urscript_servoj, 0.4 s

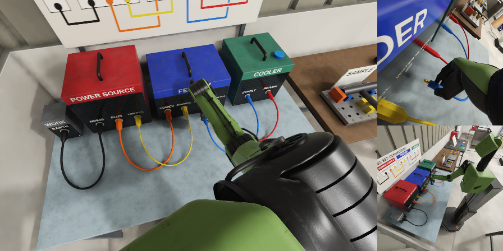R joints 18 21 74 -100 103, 472 -373 80, 8 27 -96, -36 -89 -28, 12, tips 15 32 124, 25 58 126, 6 60 125, -10 43 56. Torso joints 909. Base. Head -33 58. Camera 109 -38 800, 44 -29 -85, -55 -84 0
servoj([0.3182, 0.3622, 1.2921, -1.7477, 1.8044])
rq_move(223)
set_thumb([0.015, 0.032, 0.124])
set_index([0.025, 0.058, 0.126])
set_middle([0.006, 0.060, 0.125])
set_ring([-0.010, 0.043, 0.056])
set_torso([0.909])
set_base([0.000, 0.000, 0.0000])
set_head([-0.5765, 1.0129])

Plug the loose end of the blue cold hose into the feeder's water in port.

servoj([0.3362, 0.3698, 1.2522, -1.7035, 1.7998])
rq_move(255)
set_thumb([0.019, 0.063, 0.110])
set_index([0.020, 0.042, 0.118])
set_middle([0.005, 0.046, 0.118])
